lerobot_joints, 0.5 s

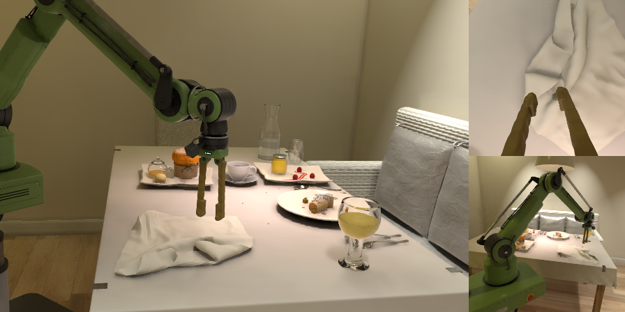R joints 86 44 123 1 90 -94, 111 -836 110, 0 0 -100, -14 99 0, 33. Torso joints 180. Camera -790 -1472 499, 82 53 -22, 55 -83 6
{"j1.pos": 85.6, "j2.pos": 44.5, "j3.pos": 122.5, "j4.pos": 0.9, "j5.pos": 89.8, "j6.pos": -93.6, "grip.pos": 34, "t1.pos": 180.0}

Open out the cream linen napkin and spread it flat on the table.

{"j1.pos": 85.5, "j2.pos": 49.2, "j3.pos": 128.2, "j4.pos": 1.0, "j5.pos": 90.3, "j6.pos": -104.4, "grip.pos": 34, "t1.pos": 180.0}
